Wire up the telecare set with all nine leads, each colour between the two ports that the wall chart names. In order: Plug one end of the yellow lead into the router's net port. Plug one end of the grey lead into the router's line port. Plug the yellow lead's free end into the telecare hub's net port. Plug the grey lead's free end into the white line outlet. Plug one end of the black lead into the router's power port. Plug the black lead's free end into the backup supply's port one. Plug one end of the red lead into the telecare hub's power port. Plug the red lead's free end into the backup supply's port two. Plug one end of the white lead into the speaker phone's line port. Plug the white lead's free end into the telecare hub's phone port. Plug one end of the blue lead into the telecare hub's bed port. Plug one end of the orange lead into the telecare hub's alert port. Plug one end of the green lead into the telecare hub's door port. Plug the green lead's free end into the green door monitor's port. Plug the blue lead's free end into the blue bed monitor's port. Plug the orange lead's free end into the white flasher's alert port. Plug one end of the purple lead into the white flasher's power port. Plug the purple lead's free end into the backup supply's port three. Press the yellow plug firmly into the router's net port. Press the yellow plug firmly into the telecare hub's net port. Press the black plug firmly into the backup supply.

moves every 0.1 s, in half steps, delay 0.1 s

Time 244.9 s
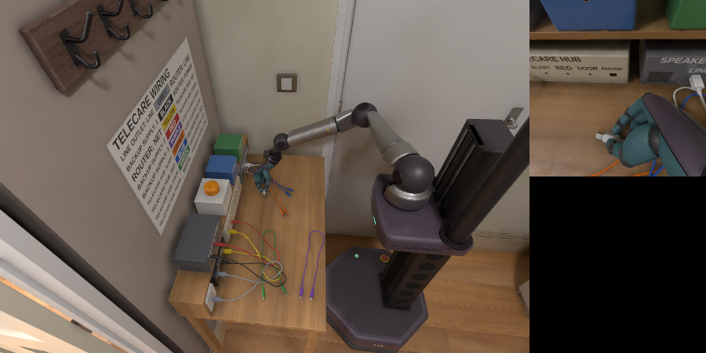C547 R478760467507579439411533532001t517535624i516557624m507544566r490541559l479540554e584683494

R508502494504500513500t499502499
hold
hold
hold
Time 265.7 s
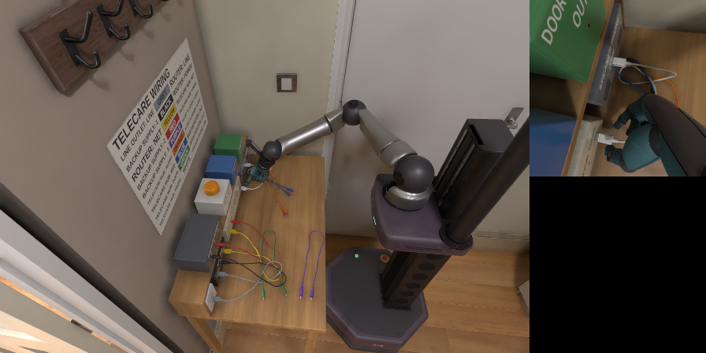C547 R461750469439571464516556582015t514526624i515568626m506543574r490540566l479539560e571677490

R507494484551496499500e454470478
R507496481551496499500
R507498481551496499500
R507500481549498498500
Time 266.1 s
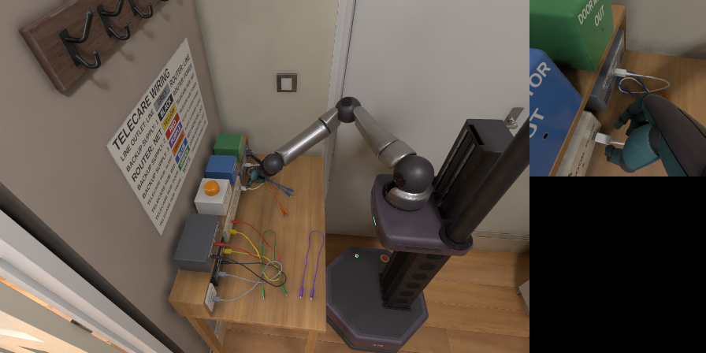C547 R462750468440579484514530595015t514526624i515568626m506543574r490540566l479539560e564671487

R505500483545498499500
R504500484538498501500
R503500489528498499500
hold
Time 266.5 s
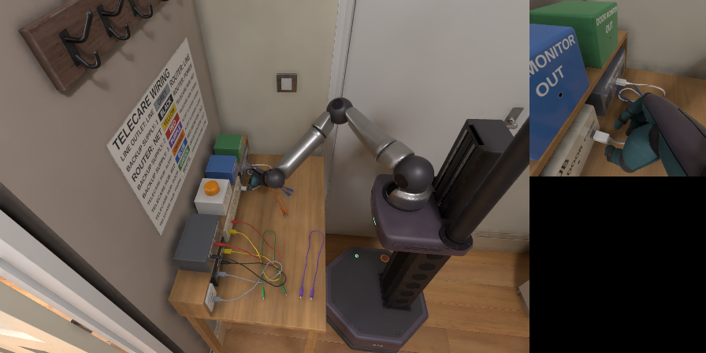C547 R462750466441581503512505599015t514526624i515568626m506543574r490540566l479539560e555668482

hold
hold
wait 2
R492512500500512500500
R480524500500524500500e461538477
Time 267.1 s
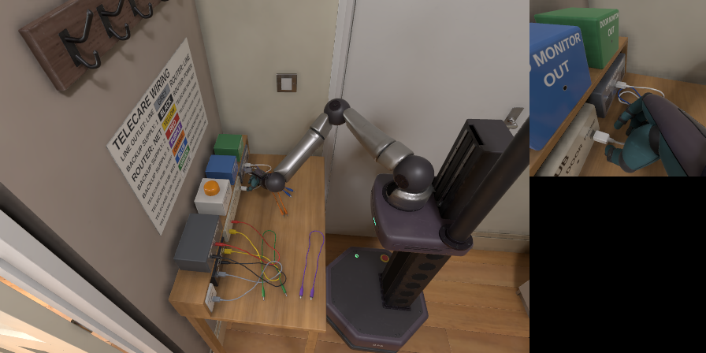C547 R462750466441581507512500599015t514526624i515568626m506543574r490540566l479539560e553668480

R475530500500524500500
R477524500
R489514500
hold
